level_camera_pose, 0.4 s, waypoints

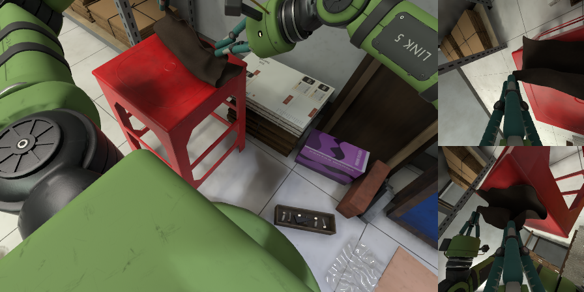R 6 283 398, -71 59 38, 33 76 -55, 4. L -135 272 560, -27 85 45, 73 49 -48, 4. Camera 771, 0 86 51, 100 0 0
R501571349429559538533576445004 L466568390473585545573549452004

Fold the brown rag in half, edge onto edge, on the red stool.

R501577350438566542546574450000 L467578390461587531566550444000
